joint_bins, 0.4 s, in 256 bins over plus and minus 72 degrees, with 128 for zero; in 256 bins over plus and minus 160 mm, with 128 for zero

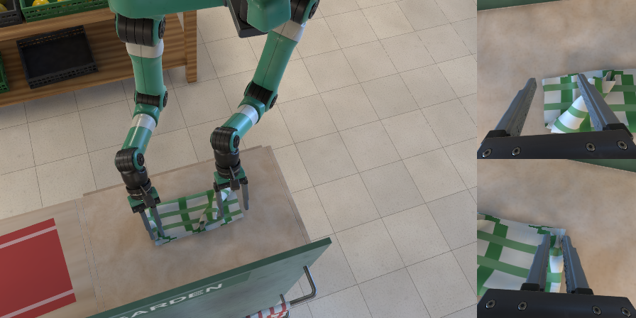R joints 24 -5 112 -157 73 -34, 375 -270 1162, 64 12 -76, 17 -98 -1, 18. L joints -44 17 99 158 95 42, 369 -36 1199, 50 3 -87, 6 -100 0, 64. Torso joints 621. Base. Camera 810 -250 2488, -41 19 -89, 27 96 8

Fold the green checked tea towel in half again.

128 128 128 128 128 128 12 128 128 128 128 128 128 206 128 128 128 128
